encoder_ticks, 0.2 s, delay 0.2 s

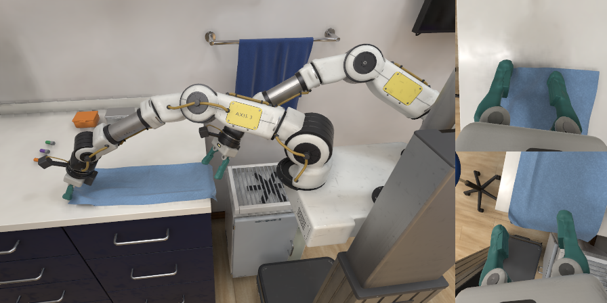R joints -51 57 32 73 0 31 128, 178 407 972, -25 51 -82, 90 44 0, 62. L joints 63 73 -36 51 52 35 -23, 181 826 930, 9 52 -85, 99 -17 0, 44. Torso joints 698. Camera -406 436 1523, 76 -10 -64, -12 -99 1
1465,2700,2417,2877,2043,2397,3510,62,2769,2875,1635,2633,2638,2444,1789,44,698

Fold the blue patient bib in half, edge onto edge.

1465,2700,2417,2877,2043,2397,3510,62,2769,2878,1637,2635,2639,2439,1787,33,698
